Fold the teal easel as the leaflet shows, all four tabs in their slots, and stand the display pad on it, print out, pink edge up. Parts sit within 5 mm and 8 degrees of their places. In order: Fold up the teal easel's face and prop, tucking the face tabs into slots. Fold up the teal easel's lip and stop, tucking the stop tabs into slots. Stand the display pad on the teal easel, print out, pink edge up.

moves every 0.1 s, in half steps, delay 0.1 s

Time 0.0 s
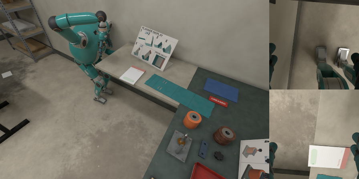C547 R449633480501600500538499592126t500425646i512574647m488574647e375586473 L470782605501600500462500407126t500575645i512426647m488426647e404723640

hold
E496510
E486534
E474561
E468576
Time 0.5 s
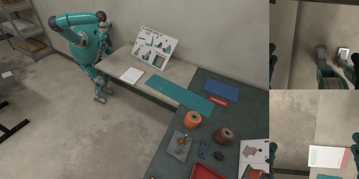C547 R449633480501600500538499592126t500425646i512574647m488574647e375586473 L470782605501600500462500407126t500575645i512426647m488426647e404723640

E471568
hold
hold
hold
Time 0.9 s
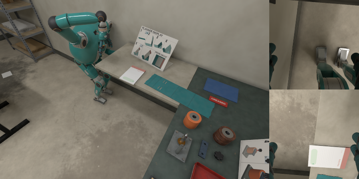C547 R449633480501600500538499592126t500425646i512574647m488574647e375586473 L470782605501600500462500407126t500575645i512426647m488426647e404723640

hold
hold
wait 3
Le510502519
hold
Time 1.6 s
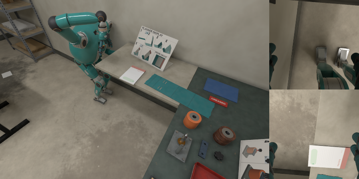C547 R449633480501600500538499592126t500425646i512574647m488574647e375586473 L470782605501600500462500407126t500575645i512426647m488426647e404723640

Le508502515
hold
hold
hold
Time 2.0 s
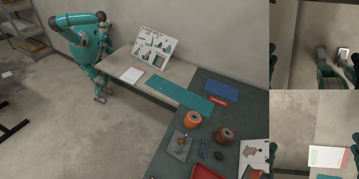C547 R449633480501600500538499592126t500425646i512574647m488574647e375586473 L470782605501600500462500407126t500575645i512426647m488426647e406724643

hold
B499498501
B499497501
B499495502
B498493503
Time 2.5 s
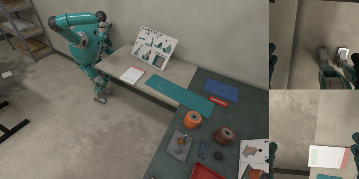C547 R448633479501600500538499592126t500425646i512574647m488574647e375586472 L470782605501600500462500407126t500575645i512426647m488426647e405724643

B497491504
B497490504
B496489504
B496487505
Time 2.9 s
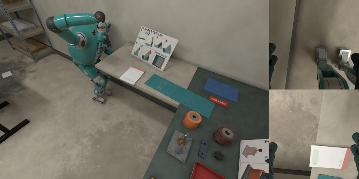C547 R447633476501600500537499593126t500425646i512574647m488574647e373586468 L466782602501600500464500407126t500575645i512426647m488426647e401724639

B496485506
B495484507
B494483508
B494481508
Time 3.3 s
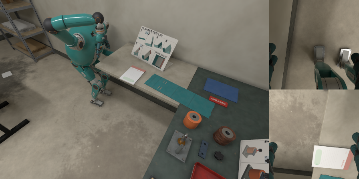C547 R445633472501600500535499594126t500425646i512574647m488574647e371586463 L462782598501600500465500406126t500575645i512426647m488426647e396724634

B494479509
B493478509
B492477510
B492475510
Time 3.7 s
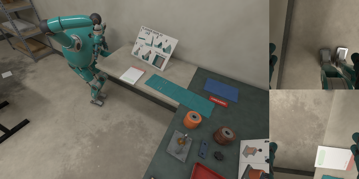C547 R442633466501600501532499595126t500425646i512574647m488574647e368586455 L455782593501600500468500405126t500575645i512426647m488426647e388724627

B492474511
B492473511
B491471512
B491470513
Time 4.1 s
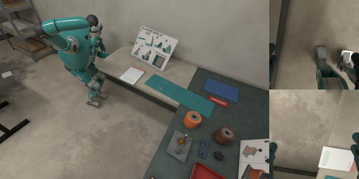C547 R438633459501600500529499596126t500425646i512574647m488574647e365586445 L447782585501600500471500404126t500575645i512426647m488426647e379724617

B491469513
B490468513
B490467514
B490466514
